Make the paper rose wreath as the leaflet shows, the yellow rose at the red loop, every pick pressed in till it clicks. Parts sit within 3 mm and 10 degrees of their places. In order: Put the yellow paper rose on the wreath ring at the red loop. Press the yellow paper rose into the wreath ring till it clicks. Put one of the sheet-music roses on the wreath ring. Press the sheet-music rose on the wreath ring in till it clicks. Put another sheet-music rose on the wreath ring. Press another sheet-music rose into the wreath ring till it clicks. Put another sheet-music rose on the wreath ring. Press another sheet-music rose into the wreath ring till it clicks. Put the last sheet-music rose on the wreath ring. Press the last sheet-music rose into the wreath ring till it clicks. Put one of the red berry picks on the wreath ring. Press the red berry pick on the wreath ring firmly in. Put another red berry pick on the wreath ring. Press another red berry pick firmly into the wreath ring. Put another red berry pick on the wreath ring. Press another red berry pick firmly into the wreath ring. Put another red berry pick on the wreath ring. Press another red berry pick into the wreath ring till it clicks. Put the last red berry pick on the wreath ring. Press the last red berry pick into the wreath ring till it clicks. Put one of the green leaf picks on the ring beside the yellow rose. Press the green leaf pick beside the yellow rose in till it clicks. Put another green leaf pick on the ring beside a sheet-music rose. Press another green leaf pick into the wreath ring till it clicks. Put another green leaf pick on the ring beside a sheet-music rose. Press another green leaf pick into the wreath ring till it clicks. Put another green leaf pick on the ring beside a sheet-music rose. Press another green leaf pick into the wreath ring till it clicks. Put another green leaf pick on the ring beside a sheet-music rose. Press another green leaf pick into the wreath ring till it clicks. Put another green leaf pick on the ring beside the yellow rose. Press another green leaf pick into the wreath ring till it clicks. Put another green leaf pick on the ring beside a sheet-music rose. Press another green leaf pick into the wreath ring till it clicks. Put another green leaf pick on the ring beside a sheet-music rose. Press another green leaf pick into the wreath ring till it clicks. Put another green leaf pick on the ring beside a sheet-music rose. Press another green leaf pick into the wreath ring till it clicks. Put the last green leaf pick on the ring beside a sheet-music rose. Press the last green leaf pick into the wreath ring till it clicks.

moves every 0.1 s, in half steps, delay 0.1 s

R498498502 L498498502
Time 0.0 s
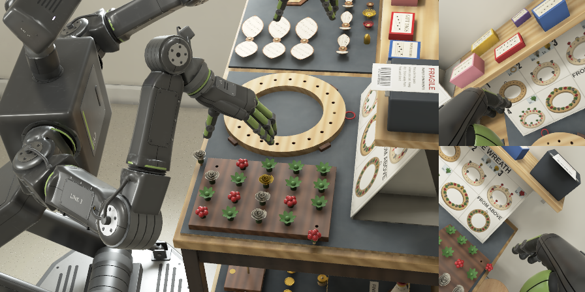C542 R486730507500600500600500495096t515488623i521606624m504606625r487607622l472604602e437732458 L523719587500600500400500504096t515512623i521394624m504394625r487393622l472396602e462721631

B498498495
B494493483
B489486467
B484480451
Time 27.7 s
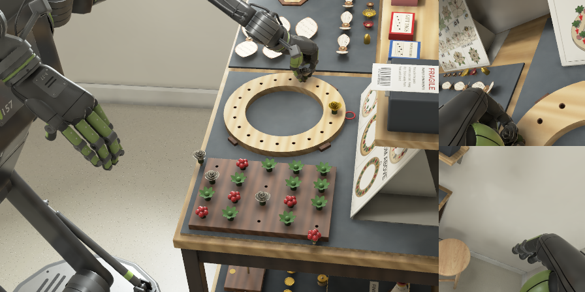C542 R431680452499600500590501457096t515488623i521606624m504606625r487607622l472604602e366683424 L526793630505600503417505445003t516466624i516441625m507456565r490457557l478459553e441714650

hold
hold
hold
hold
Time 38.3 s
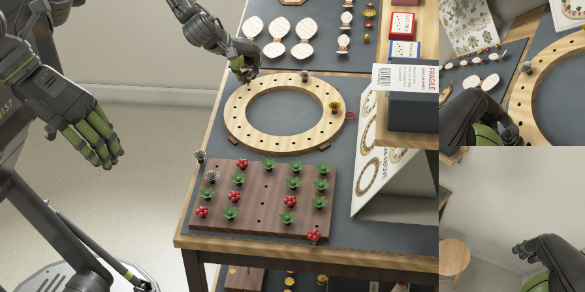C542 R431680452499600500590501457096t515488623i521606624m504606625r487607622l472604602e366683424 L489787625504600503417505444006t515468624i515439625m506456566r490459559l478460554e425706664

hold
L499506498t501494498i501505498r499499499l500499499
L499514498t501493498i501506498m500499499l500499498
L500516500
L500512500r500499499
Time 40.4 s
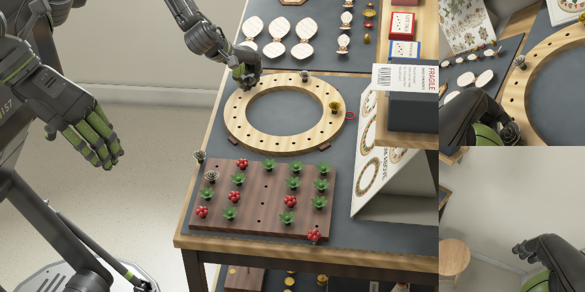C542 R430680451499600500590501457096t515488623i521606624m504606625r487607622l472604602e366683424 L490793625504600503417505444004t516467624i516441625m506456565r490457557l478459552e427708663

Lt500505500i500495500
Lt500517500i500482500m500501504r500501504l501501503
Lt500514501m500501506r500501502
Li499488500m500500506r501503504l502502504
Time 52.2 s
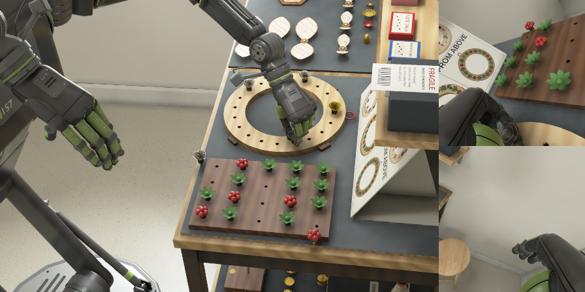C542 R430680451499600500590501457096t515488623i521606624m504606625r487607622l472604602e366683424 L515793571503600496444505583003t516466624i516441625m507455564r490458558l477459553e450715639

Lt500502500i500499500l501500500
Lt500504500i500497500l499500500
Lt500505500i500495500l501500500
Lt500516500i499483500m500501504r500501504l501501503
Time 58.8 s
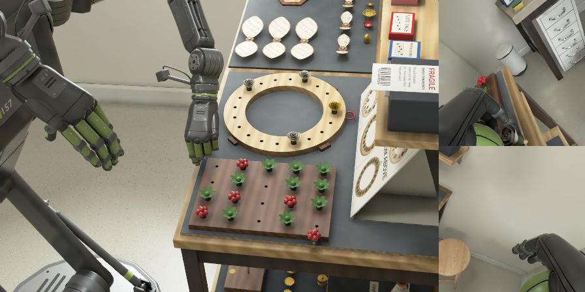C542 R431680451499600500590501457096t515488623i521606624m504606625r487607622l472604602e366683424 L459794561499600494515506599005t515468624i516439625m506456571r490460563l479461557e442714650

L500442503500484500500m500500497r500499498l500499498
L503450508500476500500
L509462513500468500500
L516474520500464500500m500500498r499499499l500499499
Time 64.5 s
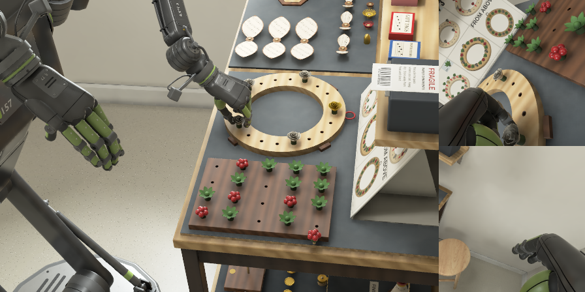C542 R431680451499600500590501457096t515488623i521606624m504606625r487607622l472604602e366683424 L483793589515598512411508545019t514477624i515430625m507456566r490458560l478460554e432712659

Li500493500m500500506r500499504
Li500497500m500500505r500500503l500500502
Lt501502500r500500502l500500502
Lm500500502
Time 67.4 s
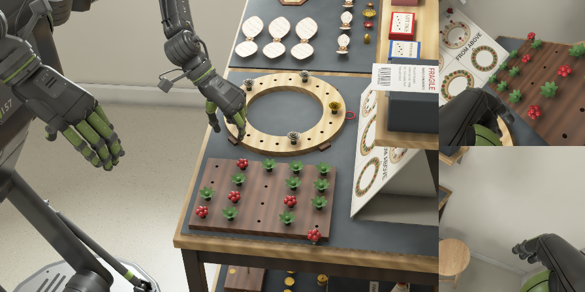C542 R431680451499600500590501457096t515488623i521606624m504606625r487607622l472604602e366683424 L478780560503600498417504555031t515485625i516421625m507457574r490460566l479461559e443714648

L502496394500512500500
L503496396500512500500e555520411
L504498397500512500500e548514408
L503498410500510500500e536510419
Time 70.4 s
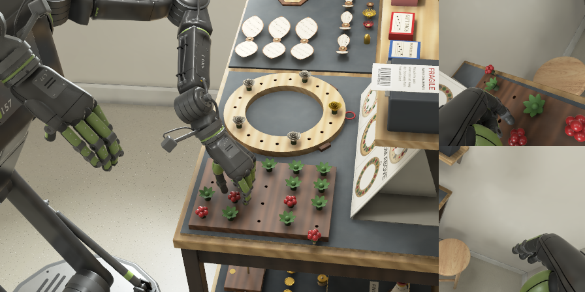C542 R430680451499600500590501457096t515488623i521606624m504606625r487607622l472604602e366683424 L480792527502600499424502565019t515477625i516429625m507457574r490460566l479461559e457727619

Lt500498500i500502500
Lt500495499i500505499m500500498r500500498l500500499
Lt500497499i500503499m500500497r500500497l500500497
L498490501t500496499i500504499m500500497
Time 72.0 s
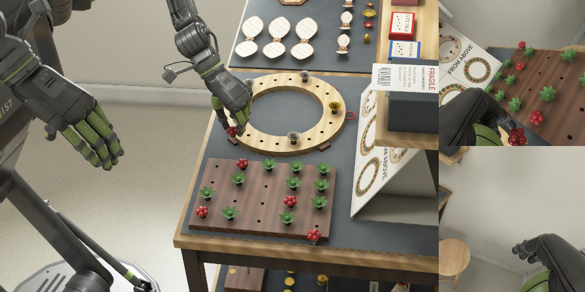C542 R430680451499600500590501457096t515488623i521606624m504606625r487607622l472604602e366683424 L480777568502600498424503565013t515473624i515433625m507456568r490459560l478460555e439710653

L500498602i501505499r500499499
L499500603m500499499
L499500603
L500504598t500495499
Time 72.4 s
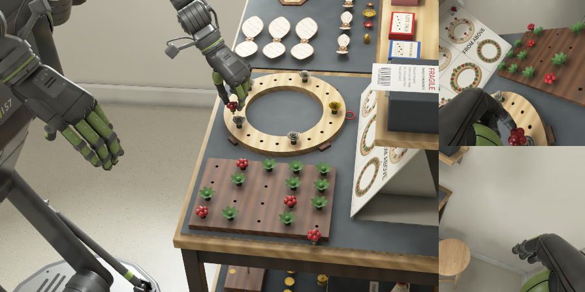C542 R430680451499600500590501457096t515488623i521606624m504606625r487607622l472604602e366683424 L480777590502600498424503565013t515473624i515433625m507456567r490458560l479460554e423704665

L500514595500502500500
L499528572e469492514
L498540533
L499534506
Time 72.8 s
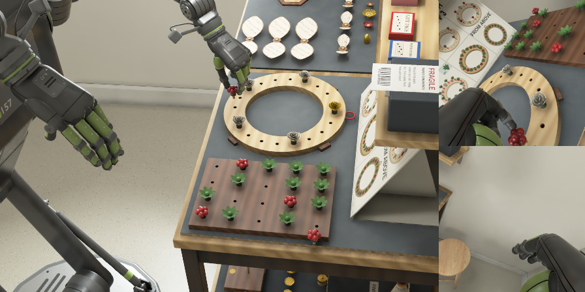C542 R430680452499600500590501457096t515488623i521606624m504606625r487607622l472604602e366683424 L480783608503600498425503566013t515473624i515433625m507456567r490458560l479460554e413700670

L497516500501500502500
hold
hold
hold
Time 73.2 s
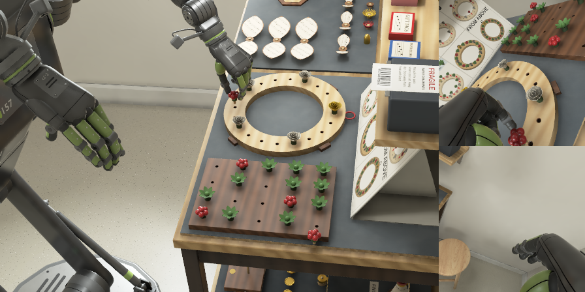C542 R431680451499600500591501457096t515488623i521606624m504606625r487607622l472604602e366683424 L480786608502600498425502566013t515473624i515433625m507456567r490458560l479460554e414700670

hold
hold
hold
L498496497
hold
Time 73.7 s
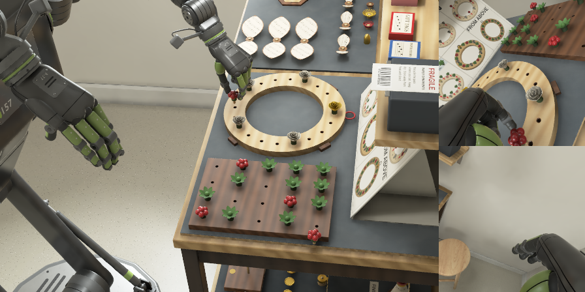C542 R431680451499600500590501457096t515488623i521606624m504606625r487607622l472604602e366683424 L480786608502600498425502566013t515473624i515433625m507456567r490458560l479460554e414700670

hold
hold
L500508500t502494499i501506499m500500499r499500499l500500499
L503516500l500499499
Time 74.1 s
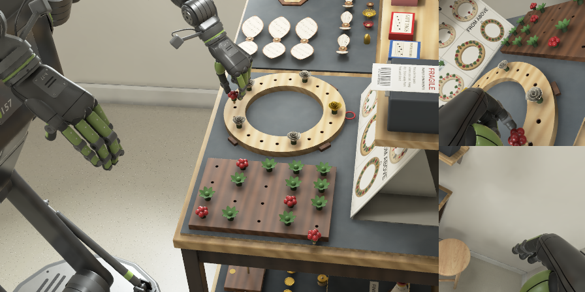C542 R430680452499600500590501457096t515488623i521606624m504606625r487607622l472604602e366683424 L480785608502600498425502566013t515473624i515433625m507456567r490458560l479460554e414700670

L500516500i500506499m500500498r500499498
L497510500l500499499
L497506500t500494499
L497504500
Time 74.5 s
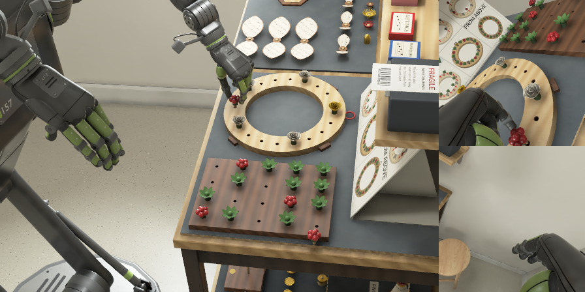C542 R431680451499600500590501457096t515488623i521606624m504606625r487607622l472604602e366683424 L481789608502600498425502566013t516472624i515434625m507456565r490457558l478459553e416701669

L497502500
L499504498
L500508500
L497510500
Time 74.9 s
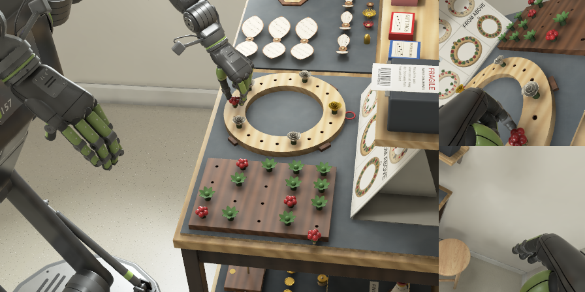C542 R431680451499600500590501457096t515488623i521606624m504606625r487607622l472604602e366683424 L481791608502600498425502566013t516473624i515434625m507456565r491457558l477458552e417702668

L497506500
hold
hold
Lt500495499i501504499
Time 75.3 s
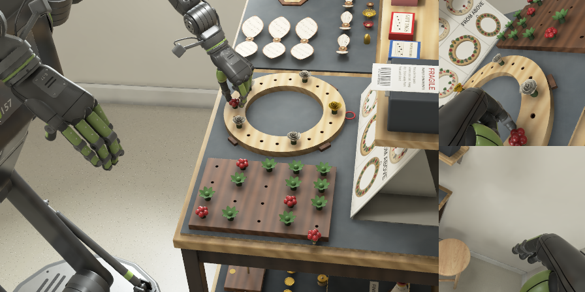C542 R430680451499600500590501457096t515488623i521606624m504606625r487607622l472604602e366683424 L481792608502600498425502566013t516473625i515434625m507456565r490457557l478458552e417702668

Lt500498500i500501500
L499498498t500501500i500499500
Lt500503500i500496500
Lt500505500i500494500
Lt500512499i500489500m500502503r500500502l500501502
Lt500509499m500500506r500503504l500502505
Lr500503504l500501504
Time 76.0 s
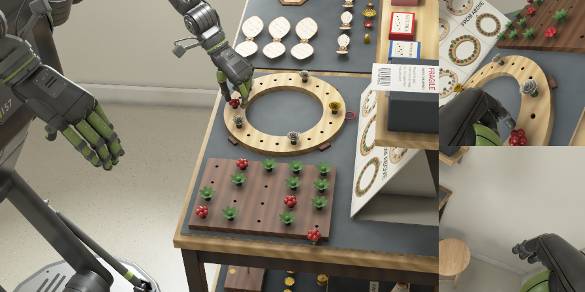C542 R431680451499600500590501457096t515488623i521606624m504606625r487607622l472604602e366683424 L481792608502600498425502566022t516479625i515428625m507456565r490457558l478459553e417702668

Lt500501500m499500506r500501503
Lr500500502l501500502
Lm500500503r500500502l500500502
L498488497r500500502
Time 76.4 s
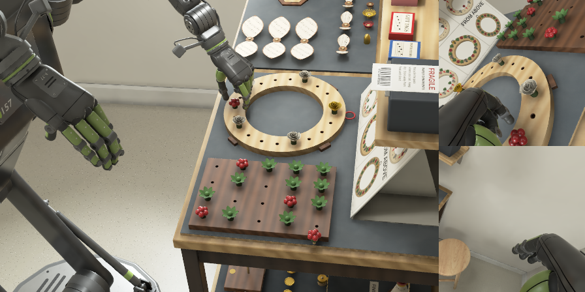C542 R430680452499600500590501457096t515488623i521606624m504606625r487607622l472604602e366683424 L481792608502600498425502566030t515485624i515422625m506457573r490460562l478460557e417702668

L497478495m500500501r500500502l500500501
L496470498r500500502
L491468504r500500502l501501501
L475480517
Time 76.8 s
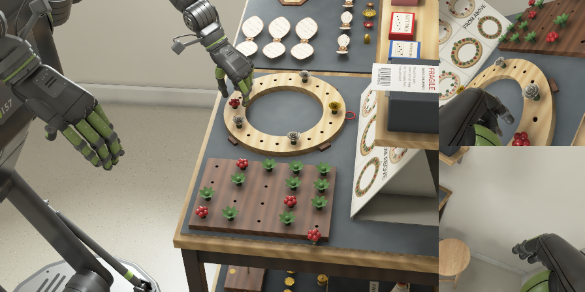C542 R431680451499600500590501457096t515488623i521606624m504606625r487607622l472604602e366683424 L481788608502600498425502566030t515485624i515422625m506457574r490460565l478460559e415701669

L465492530
L468502524
L484506511
L494510502
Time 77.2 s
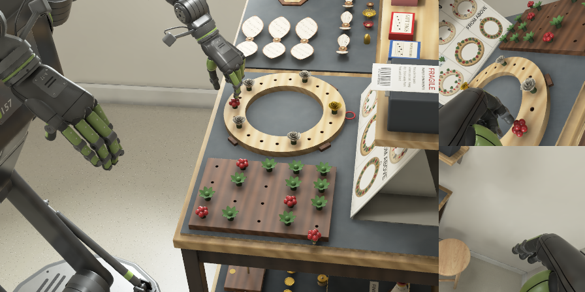C542 R430680452499600500591500457096t515488623i521606624m504606625r487607622l472604602e366683424 L475786612502600498425503566030t515485624i515422625m506457574r490460566l479461560e409697671

L497510500
L497508500500500500500
Li500498501
L497508502
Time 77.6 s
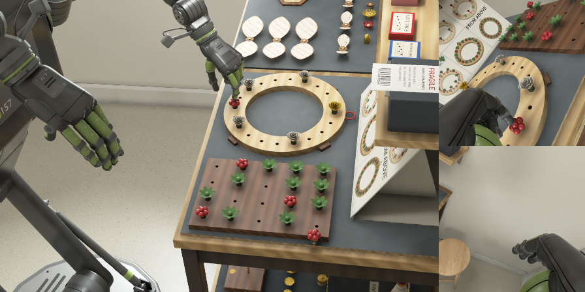C542 R430680451499600500590501457096t515488623i521606624m504606625r487607622l472604602e366683424 L475787612503600498425504566029t515485624i515424625m506457574r490460566l479461560e409698671

Li500497501
L496504501
L495486496i501496501
L497462485
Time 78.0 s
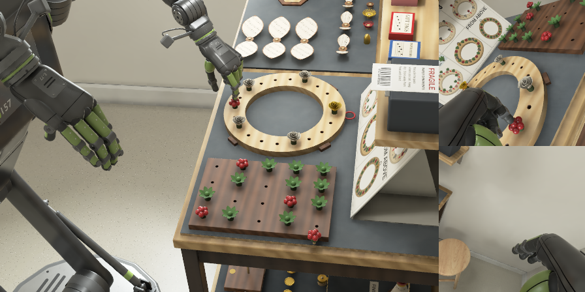C542 R430680451499600500590501457096t515488623i521606624m504606625r487607622l472604602e366683424 L474787613503600498425503566031t515485624i515421626m506457574r490460566l479461560e409697671

L493458451i500501500
L487468419
L486482400
L486492395
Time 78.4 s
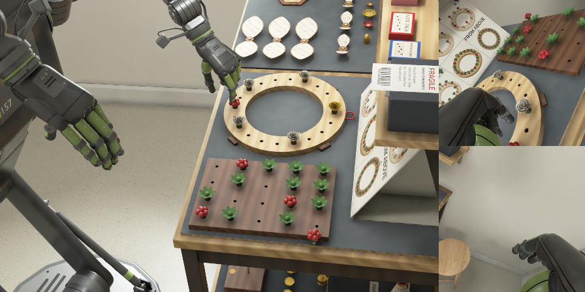C542 R430680452499600500590501457096t515488623i521606624m504606625r487607622l472604602e366683424 L473780600502600498425503566031t515485624i515421626m506457574r490460566l479461560e410698671

L484498397
L484498397
L483496395
L481496396e584528439
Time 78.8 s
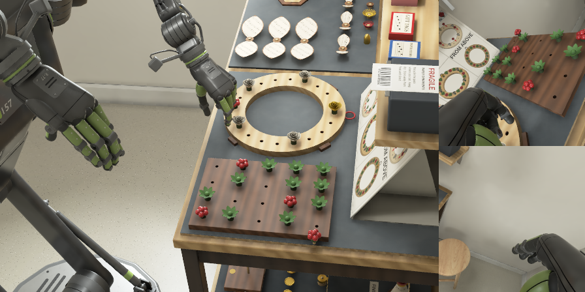C542 R431680451499600500590501457096t515488623i521606624m504606625r487607622l472604602e366683424 L470780577502600498425503566031t515485624i515421626m506457574r490460566l479461560e425705664

L482498398
L484496397
L482498398
L484498397
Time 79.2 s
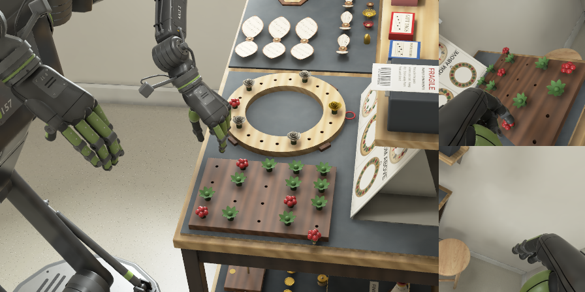C542 R431680451499600500590501457096t515488623i521606624m504606625r487607622l472604602e366683424 L466780552502600498425502566031t515485624i515421626m506457574r490460566l479461560e447714644

L485498398
L484498399e549524395
L484498399e541520391
L485496405e530518396
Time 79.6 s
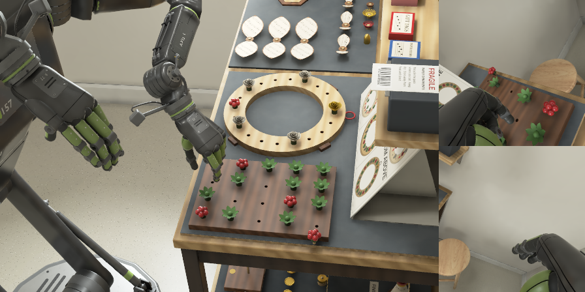C542 R430680451499600500590501457096t515488623i521606624m504606625r487607622l472604602e366683424 L464780529502600498425502566031t515485624i515421626m506457574r490460566l479461560e458720621

L487498426e518514421
L490498451
L494498477
L497498495
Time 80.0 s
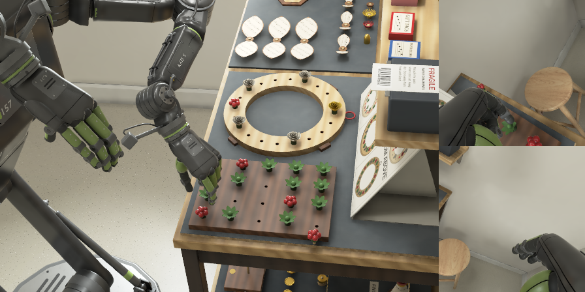C542 R430680451499600500590501457096t515488623i521606624m504606625r487607622l472604602e366683424 L462780517502600499425502566031t515485624i515421626m506457574r490460566l479461560e461722609

hold
hold
hold
hold
L500498503
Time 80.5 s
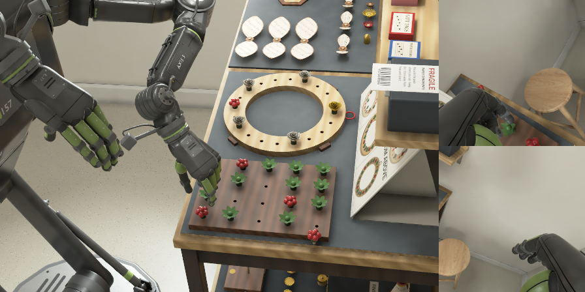C542 R430680451499600500590501457096t515488623i521606624m504606625r487607622l472604602e366683424 L462780517502600498425502566031t515485624i515421626m506457574r490460566l479461560e461722608

hold
hold
L500498503
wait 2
L498516504
L498536504
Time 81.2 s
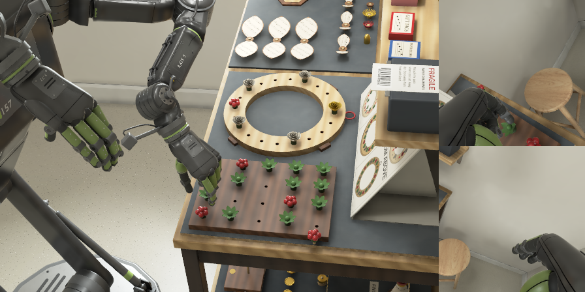C542 R430680451499600500590501457096t515488623i521606624m504606625r487607622l472604602e366683424 L462781517502600498425503566031t515485624i515421626m506457574r490460566l479461560e461723609

L498544504
L498544501
L498536501
L498524501
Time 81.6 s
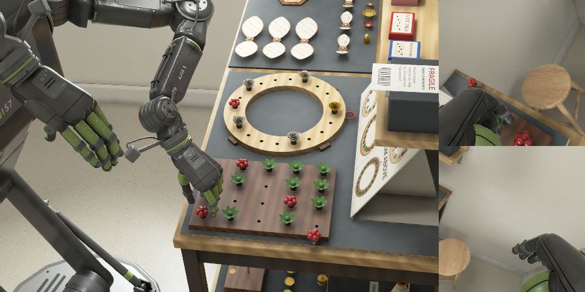C542 R430680451499600500590501457096t515488623i521606624m504606625r487607622l472604602e366683424 L462790517502600498425502566031t515485624i515421626m506457574r490460566l479461560e459727609

L498510501e499502496
Le502496496
hold
hold
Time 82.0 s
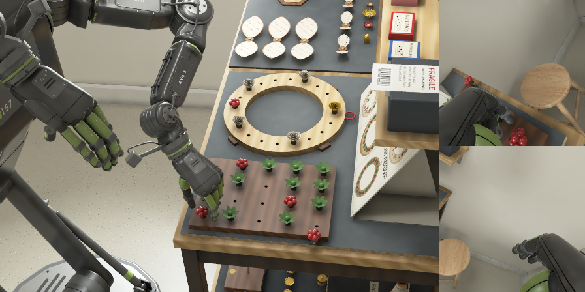C542 R430680451499600500590501457096t515488623i521606624m504606625r487607622l472604602e366683424 L462793517502600498425503566031t515485624i515421626m506457574r490460566l479461560e459728608

Lt499494500i500507500
Lt499488500i500513500
Li500513500
Lt500490500i500507499
Lt500501500i500503499
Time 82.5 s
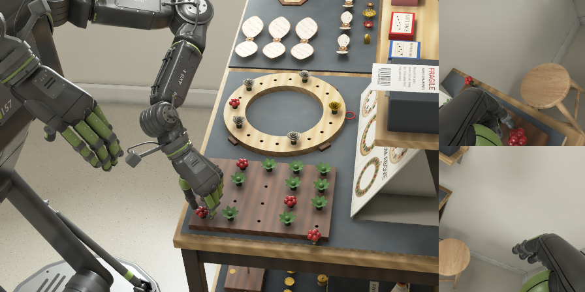C542 R430680451499600500590501457096t515488623i521606624m504606625r487607622l472604602e366683424 L462793517502600498425502566014t515474624i515433626m506457574r490460566l479461560e459728608

Lt501498499i501506498m500500498r500500498l500500499
L498496501t501498499i501506499m500500497r500500497l500500497
L498480501m500500497
L500458503m500500497r500500497
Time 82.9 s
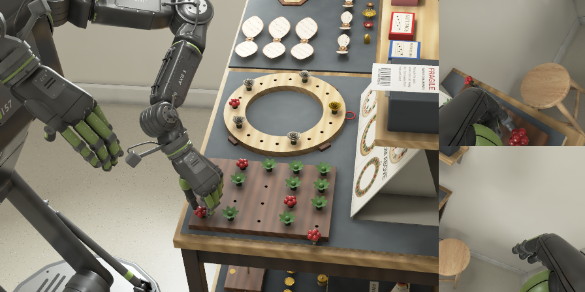C542 R430680451499600500590501457096t515488623i521606624m504606625r487607622l472604602e366683424 L462792517502600498425502566013t515474624i515436625m506457572r491460564l478461559e459728608

L503432515m500500497l501499498
L510420532r499499498
L523444562e495454567
L534476591e479464593
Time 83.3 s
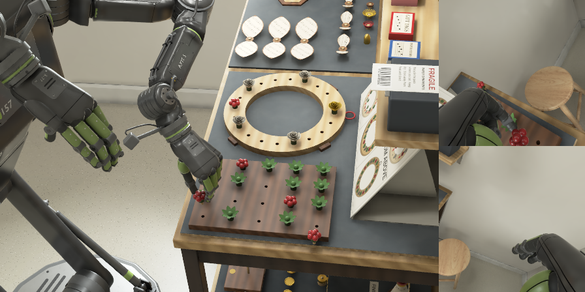C542 R430680451499600500591501457096t515488623i521606624m504606625r487607622l472604602e366683424 L463780520502600498425503566013t515475624i516436625m506457569r490460562l479460556e460722613

L539496605e465472604
L540498606e456474601
L539498605e448474597
L538498603e444472588
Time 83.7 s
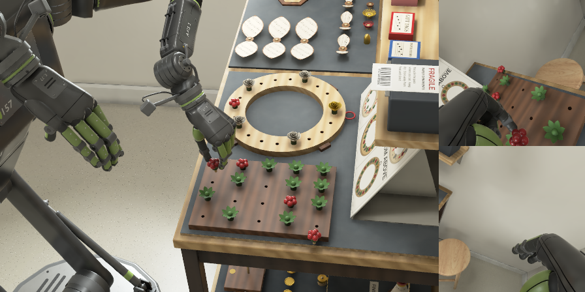C542 R430680451499600500590501457096t515488623i521606624m504606625r487607622l472604602e366683424 L471777541502600498425503566013t515475624i516436625m506457569r490459561l479460555e453715634

L539500602t500496499m500500499r500499499l500500499e443472576
L539500602
L539498602
L538498603i500504499
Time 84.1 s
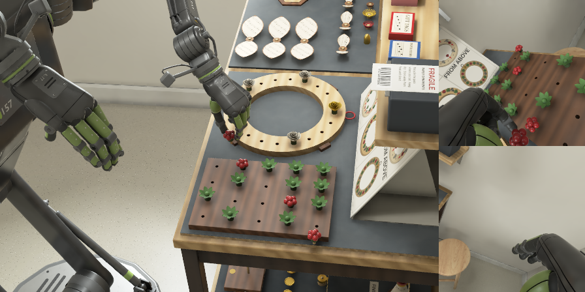C542 R430680451499600500590501457096t515488623i521606624m504606625r487607622l472604602e366683424 L480777564502600498425503566013t515474624i516436625m506457568r490458560l478460555e440709652

L538498603t500495499i500505499
L539498602m500499499r500500499
L539498602l500500499
L539498602
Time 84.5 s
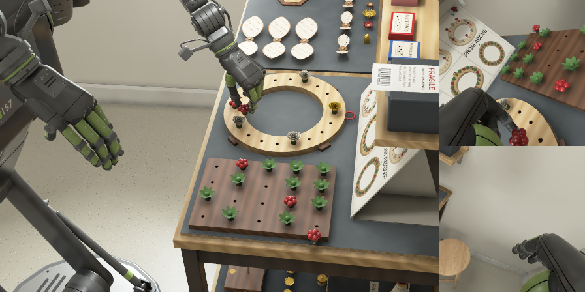C542 R430680451499600500590501457096t515488623i521606624m504606625r487607622l472604602e366683424 L490777590502600498425503566013t515474624i515436625m506456567r490458560l478460554e425704664

L538498603
L536498601
L538498600
L538500600
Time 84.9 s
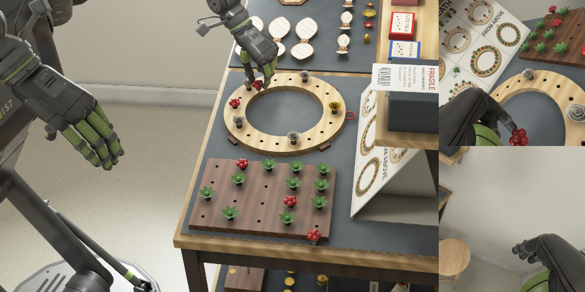C542 R431680452499600500590501457096t515488623i521606624m504606625r487607622l472604602e366683424 L498777609502600498425503566013t515474624i515436625m506456567r490458559l478460554e421703666

L536508597
L533516589
L519532555
L506540520502500499500
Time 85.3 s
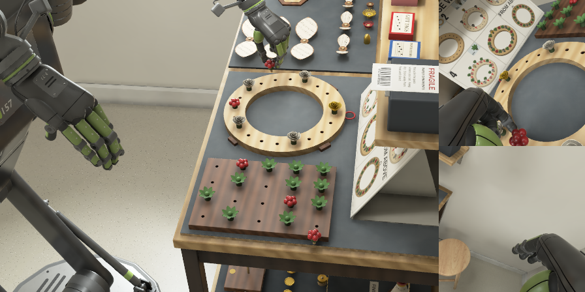C542 R431680452499600500590501457096t515488623i521606624m504606625r487607622l472604602e366683424 L506779631502600498425503566013t515474624i515436625m506456567r490458559l478460554e421703666

L500528503
hold
L496498498
hold
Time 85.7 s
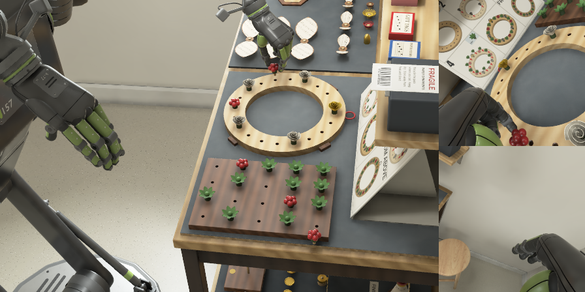C542 R431680451499600500590501457096t515488623i521606624m504606625r487607622l472604602e366683424 L507786634502600498425503566013t515474624i515436625m506456567r490458559l478460554e424705665

hold
hold
L498496497
L497496495
hold
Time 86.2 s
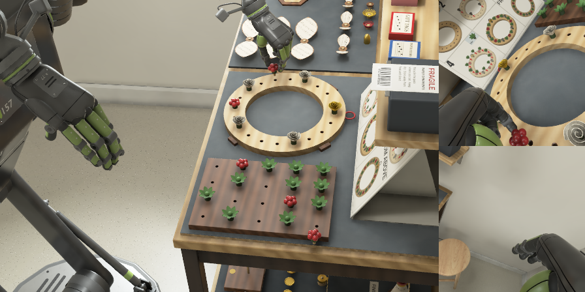C542 R431680452499600500590501457096t515488623i521606624m504606625r487607622l472604602e366683424 L507786634502600498425503566013t515474624i515436625m506456567r490458559l478460554e424705665

L496496498
hold
hold
L501502502490500507500t500494499i501507498m500500499r500500499l501499499
L505506504485500513500
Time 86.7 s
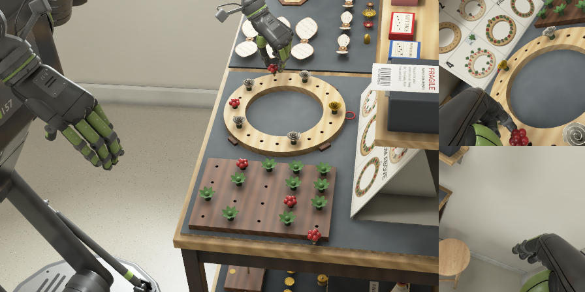C542 R430680452499600500590501457096t515488623i521606624m504606625r487607622l472604602e366683424 L507785633502600498425503566013t515474624i515436625m506456567r490458559l478460554e424705665

L504508502489500508500m500500498r500499499
L502506499t500493499r500499499
L497508500
L496508498
